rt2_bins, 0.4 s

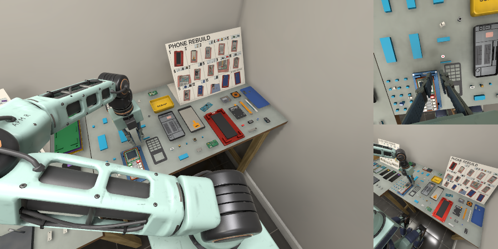R 435 110 58, -1 0 -100, 11 -99 0, 23. Base. Camera -13 102 660, 55 -28 -78, -45 -89 0

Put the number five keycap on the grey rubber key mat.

0 185 110 126 129 127 152 219 128 128 128
